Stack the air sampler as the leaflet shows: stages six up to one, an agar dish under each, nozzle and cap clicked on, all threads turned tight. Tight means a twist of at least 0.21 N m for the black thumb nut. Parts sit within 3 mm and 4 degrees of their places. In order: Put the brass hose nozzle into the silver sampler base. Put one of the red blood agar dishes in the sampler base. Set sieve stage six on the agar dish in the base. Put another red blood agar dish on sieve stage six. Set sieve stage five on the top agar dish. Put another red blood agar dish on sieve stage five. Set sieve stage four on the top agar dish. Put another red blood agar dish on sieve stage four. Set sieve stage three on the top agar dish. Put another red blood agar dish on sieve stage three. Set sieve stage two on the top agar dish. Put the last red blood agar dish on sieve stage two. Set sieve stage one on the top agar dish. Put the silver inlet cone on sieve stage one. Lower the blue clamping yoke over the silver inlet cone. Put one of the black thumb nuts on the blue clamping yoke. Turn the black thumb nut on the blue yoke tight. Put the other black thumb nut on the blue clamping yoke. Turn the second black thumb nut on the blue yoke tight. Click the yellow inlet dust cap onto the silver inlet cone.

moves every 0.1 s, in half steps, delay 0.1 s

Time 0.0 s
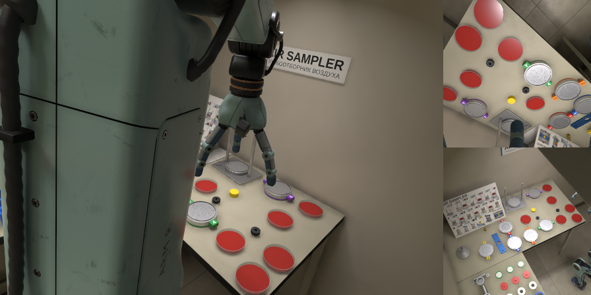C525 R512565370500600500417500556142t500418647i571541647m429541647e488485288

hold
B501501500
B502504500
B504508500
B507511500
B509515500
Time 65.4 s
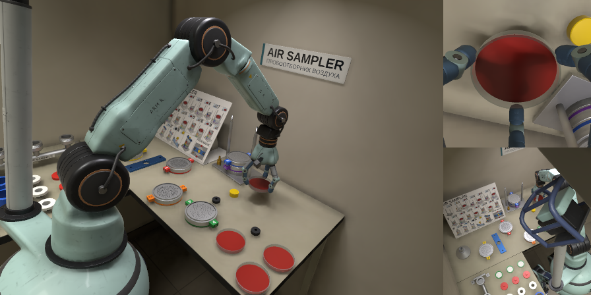C525 R544626452501600500446501584084t500449646i543523646m457524646e488510412

R395480526501520503500
R399482527501520503500
R408482532499520502500
R422484542499522502500
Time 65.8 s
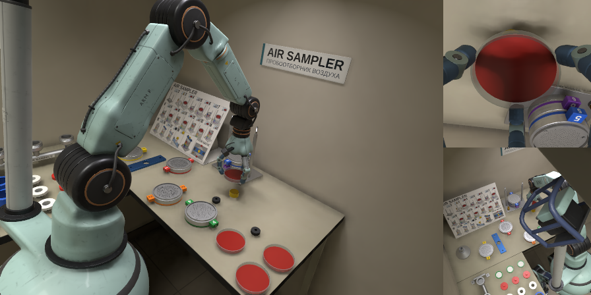C525 R521621458501600500459501591084t500449646i543523646m457524646e476502411

R449486561499522502500
R477490579499520502500
R505492590501518503500
R524494596502516501500
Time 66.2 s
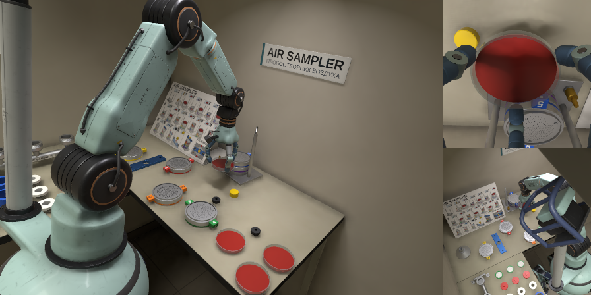C525 R512619472501600499474501597084t500449646i543523646m457524646e471502415

R541496589502512501500
R549498576500506500500i482488497m518488497
R556500562
R556500549
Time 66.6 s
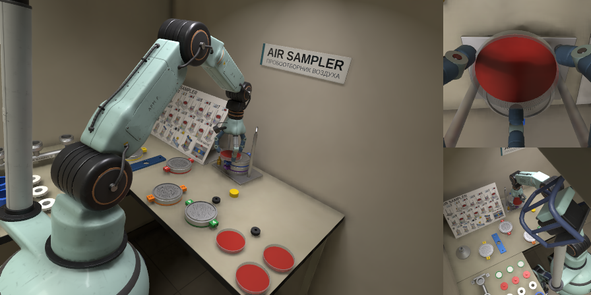C525 R521618490500600499481501598084t500448646i543523646m457523647e477513426

R545500537503502499500
R529500526
R513500512
hold
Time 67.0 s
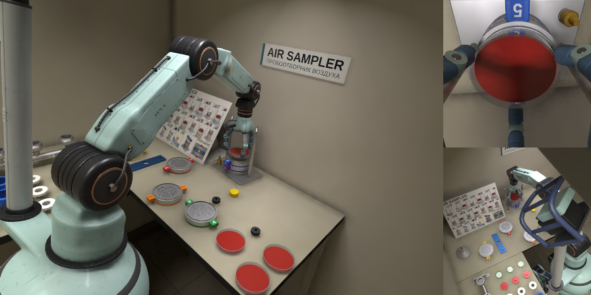C525 R530618497500600499482501598084t500448646i543523646m457523647e482522432

R501498498
hold
hold
hold
R499510504500498500500
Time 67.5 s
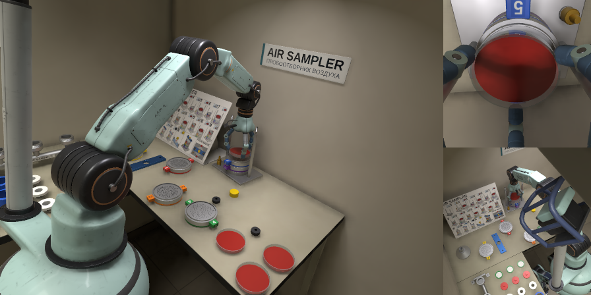C525 R530618497501600500482501598084t500448646i543523646m457523647e483523432

R500522506
R501524504
R499518502
R500510500i483488497
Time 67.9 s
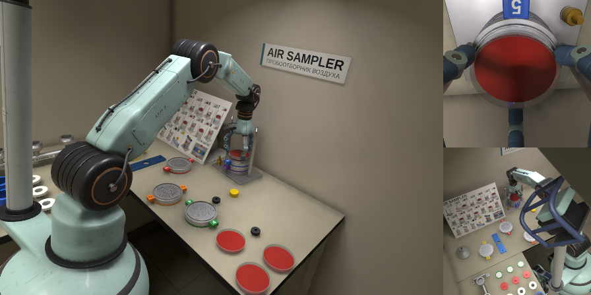C525 R530621498501600499481501598084t500448646i543523646m457523647e483525433

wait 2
Rt500507500i491494499m509494499
Rt500501500i499500500m500500501
Rt500498500i502501500m498501500
Rt500496500i503502500m496502500
Rt500494500i506504500m494504499
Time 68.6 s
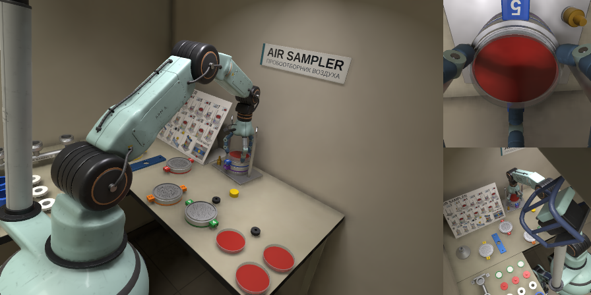C525 R530623498501600499481501598087t500447646i544524646m455524647e483525433

Ri506505500
Rt500499500i503504500m497503500
Ri501502500m500502500
R500500500498500499500
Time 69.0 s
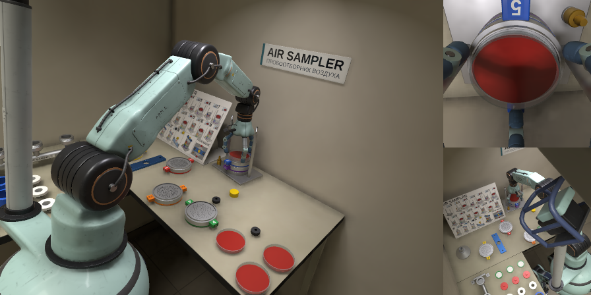C525 R530623498501600500481501598099t500442646i550528647m450528646e483525433

Rt500501500
hold
hold
R500486500t500488500i510506500m490506500
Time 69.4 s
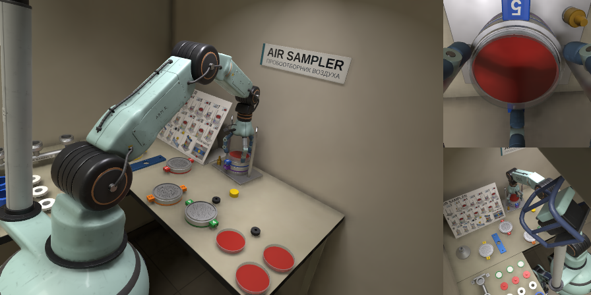C525 R530623498501600499482501598098t500443646i550528647m451529646e483525434

R500470500500498500500t500486500i512507500m488507500
R500452500500492500500t500488500m489506500
R498444499500486500500
R497444495500478500500
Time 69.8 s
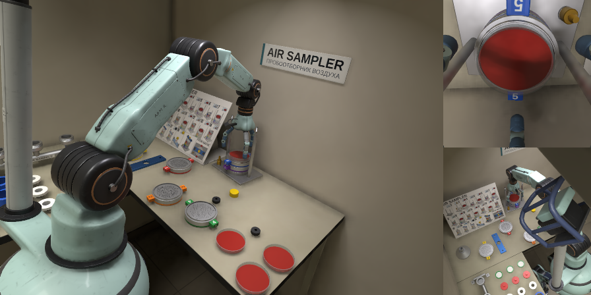C525 R530615498501600499478501597124t500429647i561535647m439535647e483523432

R493450487499472502500
R488474471499470502500
R483496455500470500500
R477510440500468500500
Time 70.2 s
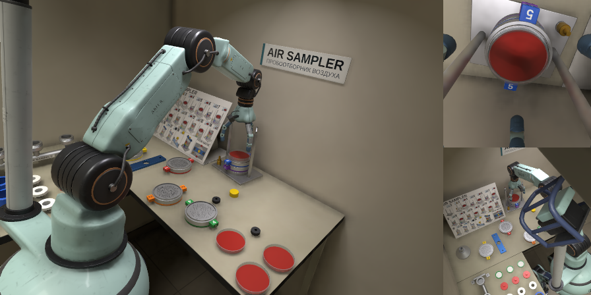C525 R528607494501600499458501591126t500429647i561535647m438535647e480517428

R472518430500464500500
R471522428499462502500
R471522428499462502500
R471522428500462500500
